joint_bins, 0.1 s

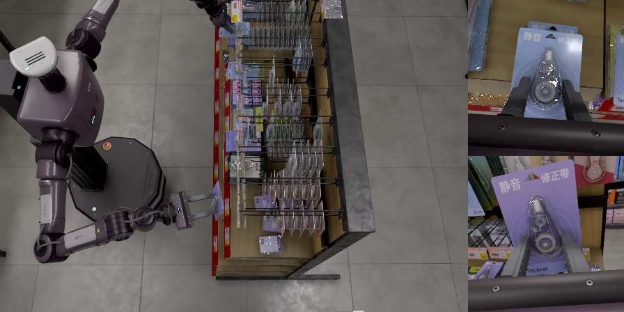R joints 19 77 9 109 -41 -1 94, 613 -356 1217, 92 35 -18, 33 -94 -11, 40. L joints 110 74 -117 75 -51 3 98, 607 549 941, 54 4 -84, 8 -100 0, 41. Torso joints 680. Base. Camera 689 -689 2490, -1 37 -93, 100 8 2

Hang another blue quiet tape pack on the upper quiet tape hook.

128 128 128 128 128 128 128 77 128 128 128 128 128 128 128 76 128 128 128 128
